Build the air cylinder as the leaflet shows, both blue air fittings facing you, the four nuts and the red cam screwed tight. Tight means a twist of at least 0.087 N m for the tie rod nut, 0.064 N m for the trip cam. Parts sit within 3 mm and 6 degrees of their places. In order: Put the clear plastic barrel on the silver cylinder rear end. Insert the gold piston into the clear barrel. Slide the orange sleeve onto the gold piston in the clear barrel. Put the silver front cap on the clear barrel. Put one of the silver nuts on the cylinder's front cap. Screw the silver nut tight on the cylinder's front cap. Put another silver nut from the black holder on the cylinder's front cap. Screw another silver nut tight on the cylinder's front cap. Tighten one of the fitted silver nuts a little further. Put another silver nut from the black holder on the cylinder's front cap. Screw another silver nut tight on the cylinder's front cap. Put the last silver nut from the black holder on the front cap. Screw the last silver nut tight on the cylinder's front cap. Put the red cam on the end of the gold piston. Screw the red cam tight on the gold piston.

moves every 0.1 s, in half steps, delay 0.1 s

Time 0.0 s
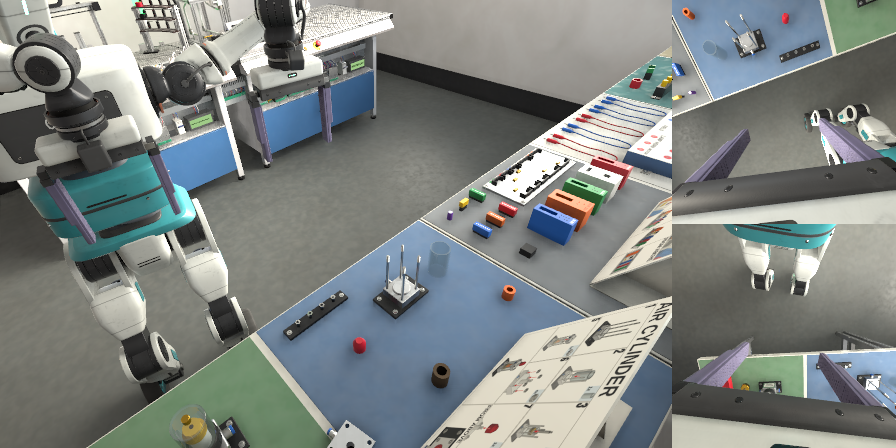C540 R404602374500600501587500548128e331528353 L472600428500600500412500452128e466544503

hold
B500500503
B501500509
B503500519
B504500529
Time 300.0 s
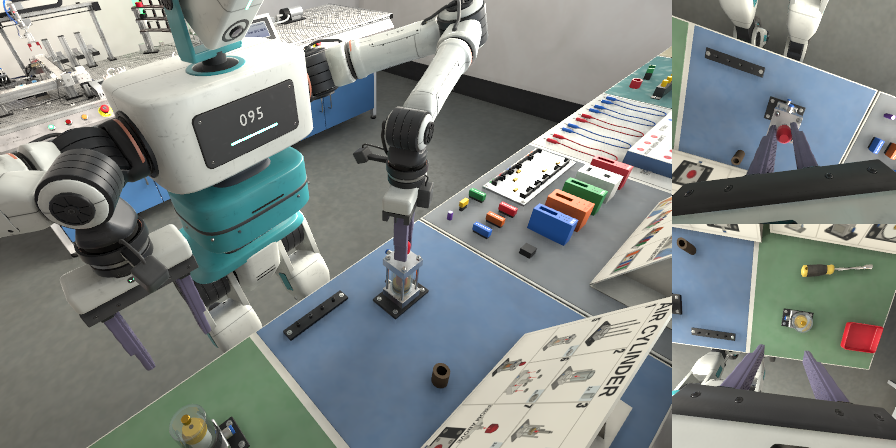C540 R431617324501600499424500435072e358554312 L519637385501600499548500588025e555551448

L500518503501594502500
L501518502500594500500
L498518501500594500500
L498520501501594502500
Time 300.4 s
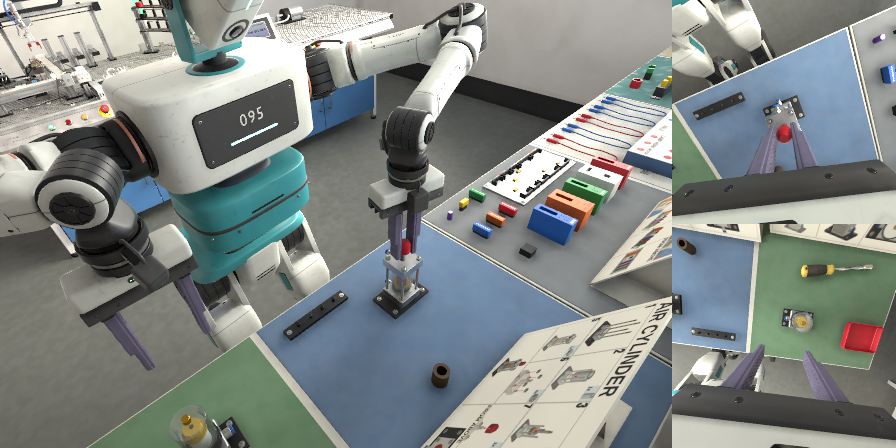C540 R431617324501600499424500435072e358554312 L520637386501600499593500536025e556554449

L498518501503596500500
L498518501503596500500
L498518501501594502500
L498518501501594502500
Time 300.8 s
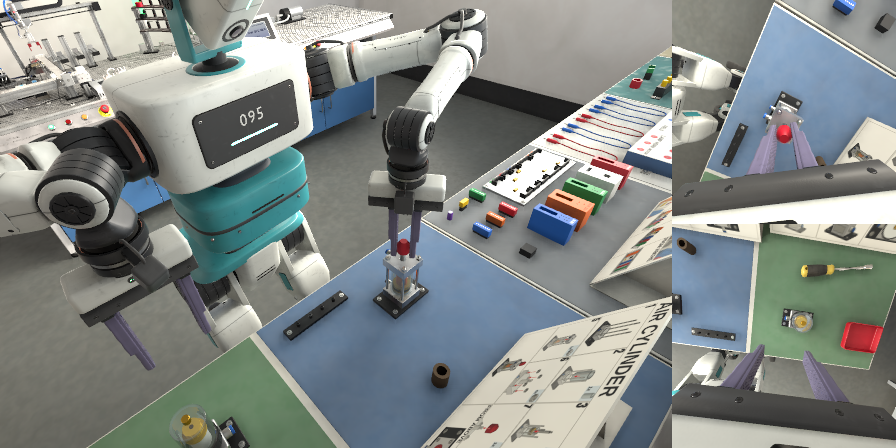C540 R431617324501600499424500435072e358554312 L521637386501600499594499466025e557556450

L498518501501594502500
L497520502502594499500
L497518502500594500500
L497518502501596502500
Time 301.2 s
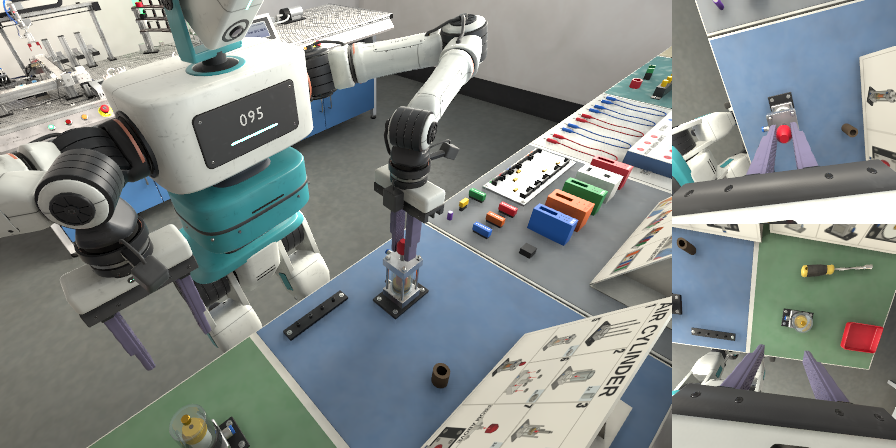C540 R431617324501600499424500435072e358553312 L523637386500600499550499414025e557559450

L497520502503596500500
L497518502502596499500
L497520502501594502500
L497518502501594502500
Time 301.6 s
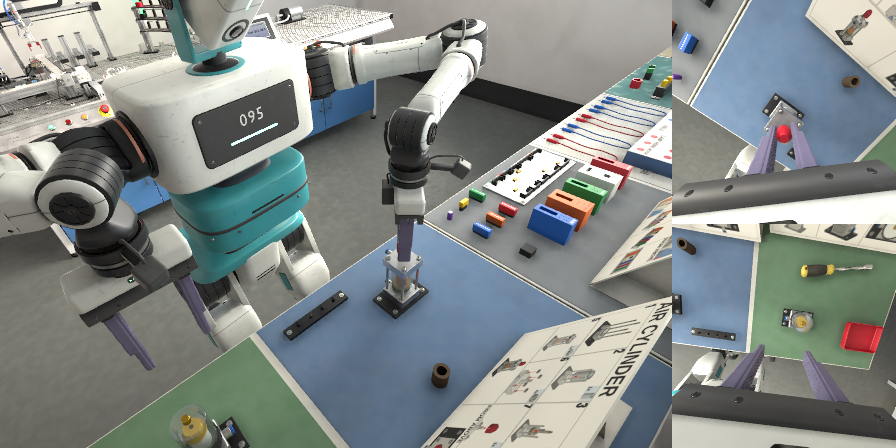C540 R431617323501600499424500435072e358553312 L523637384500600499482499402025e558561450

L498518504501596502500
L498520504503596500500
L498520504502592499500
L498518504500584500500
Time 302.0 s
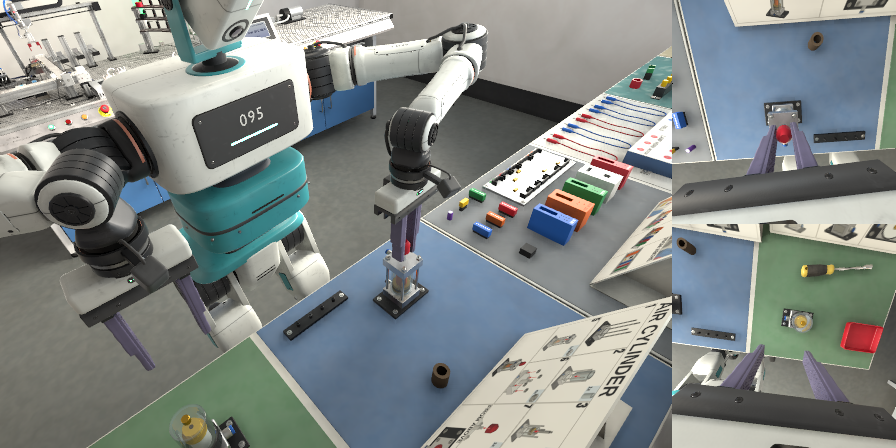C540 R431617324501600499424500435072e358553312 L523637383499600500422500437025e558563450

L498520504501574502500
L498520504503568500500
L498520504503562500500
L499518506503556500500
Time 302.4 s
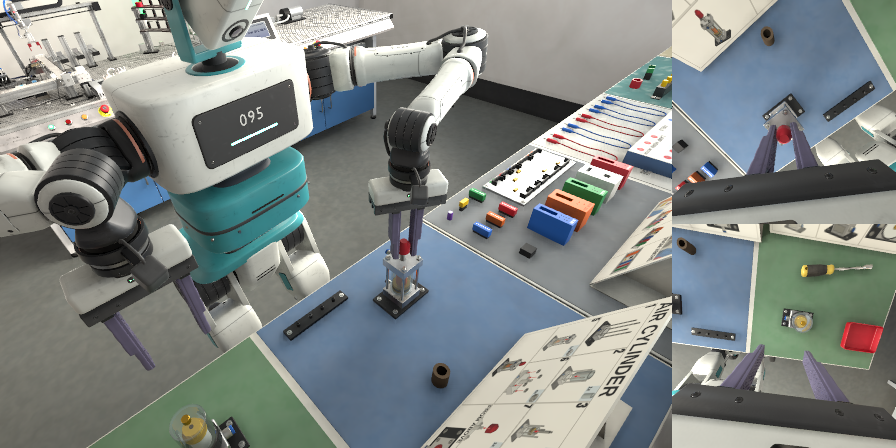C540 R431617324501600499424500435072e358553312 L522637382500600500401500489025e558564449

L499518506503546500500
L499518506501526502500
hold
hold
